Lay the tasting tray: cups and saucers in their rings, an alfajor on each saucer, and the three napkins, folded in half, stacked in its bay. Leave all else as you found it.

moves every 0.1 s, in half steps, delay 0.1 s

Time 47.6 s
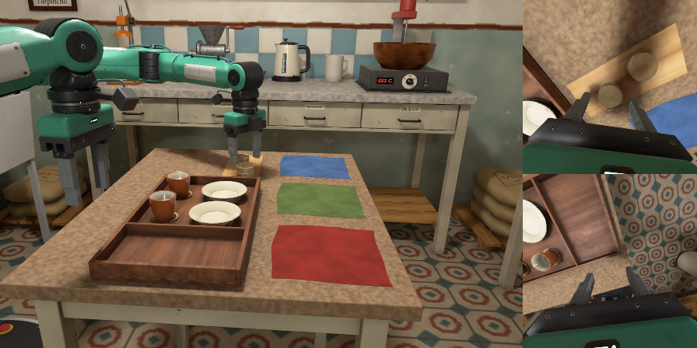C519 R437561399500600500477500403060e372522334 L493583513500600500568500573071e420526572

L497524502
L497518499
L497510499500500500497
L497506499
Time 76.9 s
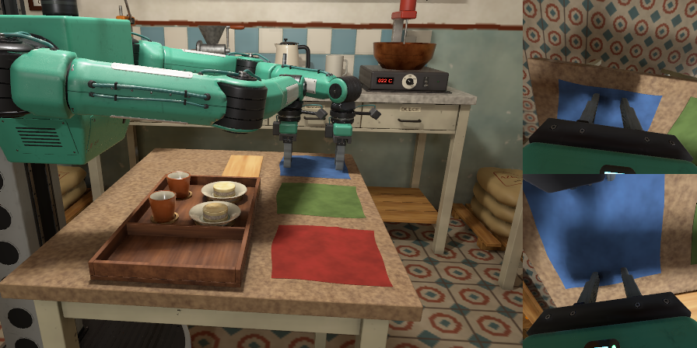C519 R523593535500600500489500401041e491533448 L559593531500600500489500401040e492533595

R501504497 L500508500
hold
hold
hold
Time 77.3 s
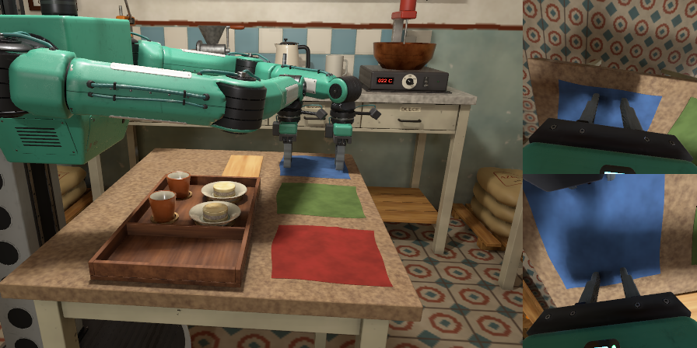C519 R523593535500600500489500401038e491533448 L559593531500600500489500401040e492533595

R499504498500500500505
hold
hold
R501504497500500500494 L497508499500500500496
hold
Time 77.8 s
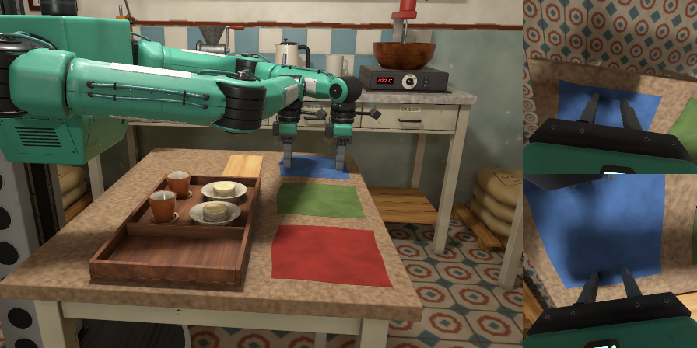C519 R523593535500600500489500401042e491533448 L559593531500600500489500401040e492533595

hold
R499504498500500500497
hold
hold
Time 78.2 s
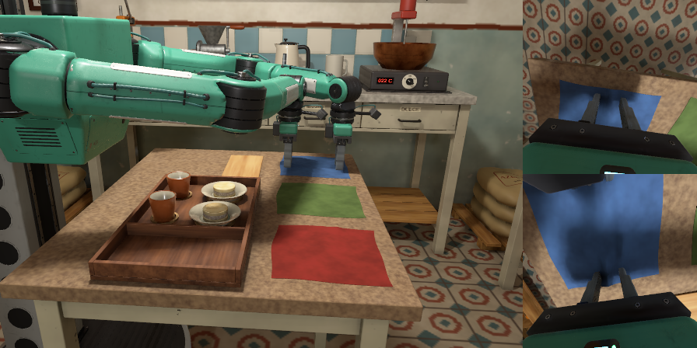C519 R523593535500600500489500401034e491533448 L559593531500600500489500401036e492533595

R499504498500500500497 L497508499501500502496
hold
hold
L498508501500500500497
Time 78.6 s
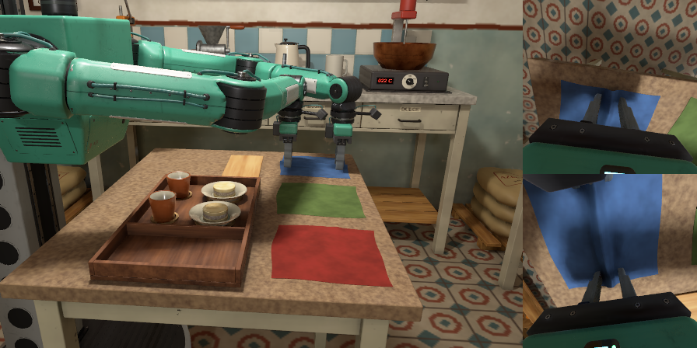C519 R523593535500600500489500401031e490533448 L559593531500600500489500401033e492533595

hold
hold
R498504497500500500497 L497508499500500500497
hold
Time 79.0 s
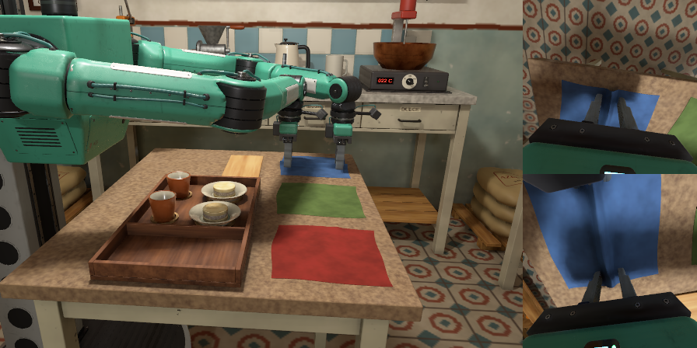C519 R523593535500600500489500401031e490533448 L559593531500600500489500401030e492533595

hold
R499504498
R499504498500500500496 L497508499501500502497
hold
